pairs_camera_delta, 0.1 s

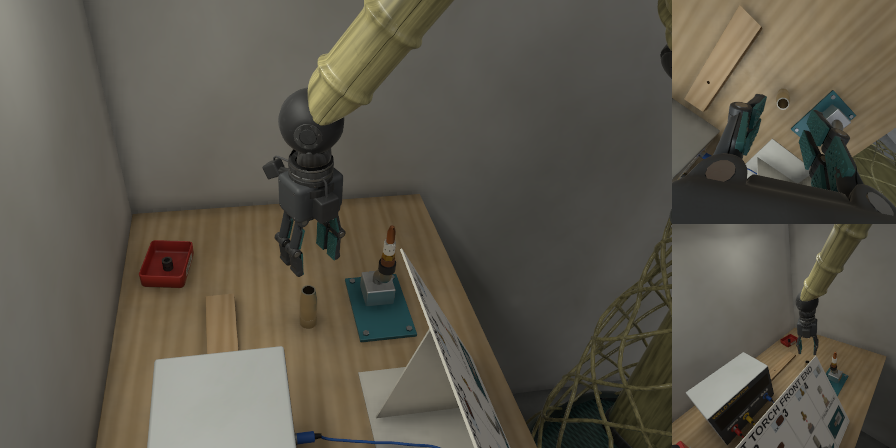R -40 42 923, -4 77 63, 81 -35 47, 56. Base. Camera 785, 4 -77 -63

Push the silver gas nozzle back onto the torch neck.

position x=-3 y=+29 z=+24 rotation rx=-0.1 ry=+0.1 rz=+0.8 | base forward=+0 left=+0 turn_left=+0.0
